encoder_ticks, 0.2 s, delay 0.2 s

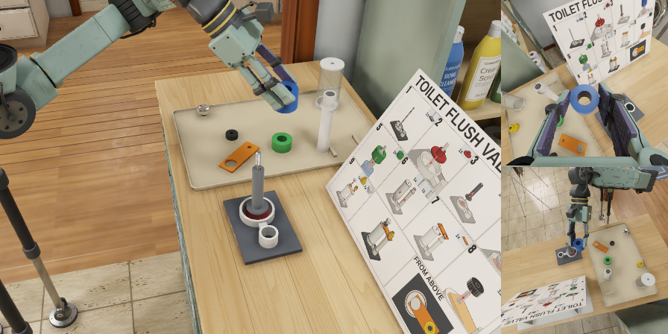R joints -30 107 59 102 100 89 -42, 757 -245 1108, 62 -30 -73, -52 -85 -10, 46. Torso joints 579. Base. Camera 513 -931 1565, 19 72 -66, 97 -25 1
1711,3266,2716,3212,3184,3056,1574,46,579,0,0,2048

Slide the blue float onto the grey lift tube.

1783,3307,2731,3259,3174,3074,1476,39,579,0,0,2048
